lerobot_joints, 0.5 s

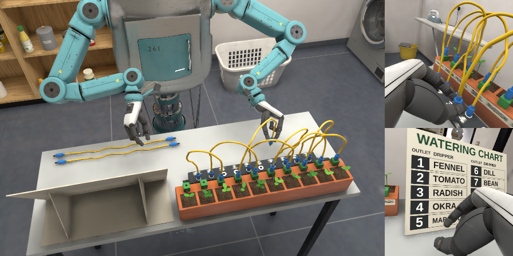R joints 44 40 -81 136 -12 -103 125, 414 -131 121, 44 29 -85, 76 -62 18, 12, tips 15 28 124, 15 66 126, 7 43 74. L joints 35 64 -71 122 -18 -77 168, 485 322 101, 77 -28 -57, -35 -94 -2, 2, tips 19 -35 124, 20 -58 127, 7 -46 62. Torso joints 332. Base. Camera 1203 -108 987, -68 13 -72, 20 98 -1
{"right_j1.pos": 44.4, "right_j2.pos": 39.6, "right_j3.pos": -81.0, "right_j4.pos": 135.8, "right_j5.pos": -12.2, "right_j6.pos": -102.7, "right_j7.pos": 124.6, "right_grip.pos": 12, "right_thumb_x.pos": 15.1, "right_thumb_y.pos": 27.9, "right_thumb_z.pos": 124.2, "right_index_x.pos": 15.0, "right_index_y.pos": 65.7, "right_index_z.pos": 125.5, "right_middle_x.pos": 6.6, "right_middle_y.pos": 43.5, "right_middle_z.pos": 74.2, "left_j1.pos": 35.4, "left_j2.pos": 63.7, "left_j3.pos": -71.5, "left_j4.pos": 122.4, "left_j5.pos": -18.0, "left_j6.pos": -76.7, "left_j7.pos": 168.3, "left_grip.pos": 2, "left_thumb_x.pos": 18.9, "left_thumb_y.pos": -34.7, "left_thumb_z.pos": 124.5, "left_index_x.pos": 19.9, "left_index_y.pos": -58.4, "left_index_z.pos": 126.7, "left_middle_x.pos": 6.5, "left_middle_y.pos": -45.6, "left_middle_z.pos": 62.1, "t1.pos": 331.5, "forward.pos": 0.0, "left.pos": 0.0, "turn_left.pos": 0.0}

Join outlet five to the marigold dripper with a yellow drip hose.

{"right_j1.pos": 49.4, "right_j2.pos": 56.3, "right_j3.pos": -82.8, "right_j4.pos": 141.6, "right_j5.pos": -1.7, "right_j6.pos": -97.4, "right_j7.pos": 109.7, "right_grip.pos": 12, "right_thumb_x.pos": 15.7, "right_thumb_y.pos": 27.5, "right_thumb_z.pos": 124.2, "right_index_x.pos": 14.8, "right_index_y.pos": 65.4, "right_index_z.pos": 125.5, "right_middle_x.pos": 6.6, "right_middle_y.pos": 43.6, "right_middle_z.pos": 74.4, "left_j1.pos": 29.4, "left_j2.pos": 50.9, "left_j3.pos": -61.3, "left_j4.pos": 115.9, "left_j5.pos": -20.3, "left_j6.pos": -80.0, "left_j7.pos": 160.0, "left_grip.pos": 0, "left_thumb_x.pos": 20.4, "left_thumb_y.pos": -53.5, "left_thumb_z.pos": 117.5, "left_index_x.pos": 19.5, "left_index_y.pos": -37.8, "left_index_z.pos": 117.6, "left_middle_x.pos": 6.5, "left_middle_y.pos": -45.6, "left_middle_z.pos": 62.2, "t1.pos": 330.8, "forward.pos": 0.0, "left.pos": 0.1, "turn_left.pos": 0.0}
